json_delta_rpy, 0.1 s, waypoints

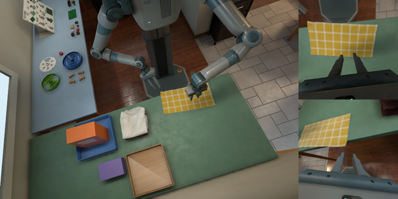R 315 -126 9, 54 29 -79, -12 -90 -41, 33. L 541 104 127, 0 0 -100, -9 100 0, 40. Base. Camera 950 -146 1244, -40 -5 -91, 24 96 -16

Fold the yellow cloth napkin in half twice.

{"right": {"position": {"x": 4.4, "y": 1.0, "z": -2.0}, "rotation": {"roll": 6.7, "pitch": 0.6, "yaw": -7.5}, "grip": 0.28}, "left": {"position": {"x": 0.4, "y": -0.1, "z": -0.4}, "rotation": {"roll": 0.3, "pitch": 0.3, "yaw": 0.2}}, "base": {"forward": 0.2, "left": 0.0, "turn_left": 0.0}}
